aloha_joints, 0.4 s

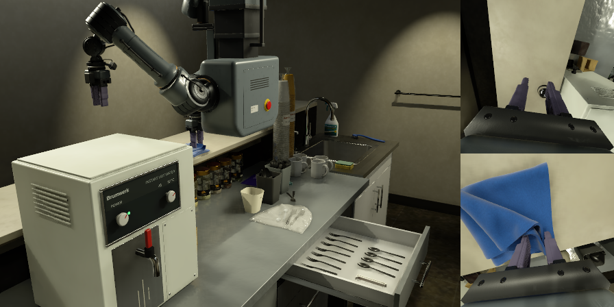R joints 115 36 -121 133 -65 4 10, 343 -163 1178, 0 0 -100, -13 -99 0, 30. L joints 153 39 -135 106 -80 44 -131, 443 289 1432, 0 0 -100, -100 6 0, 36. Torso joints 631. Base. Camera -846 1318 1667, 54 -80 -27, -83 -56 -2
[2.672, 0.681, -2.359, 1.858, -1.397, 0.760, -2.292, 0.38, 2.003, 0.622, -2.108, 2.321, -1.138, 0.077, 0.176, 0.32, 0.631, 0.000, 0.000, 0.000]

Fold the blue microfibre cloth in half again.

[2.672, 0.681, -2.360, 1.858, -1.398, 0.760, -2.293, 0.38, 2.069, 0.618, -2.036, 2.337, -1.178, 0.180, 0.268, 0.32, 0.631, 0.000, 0.000, 0.000]
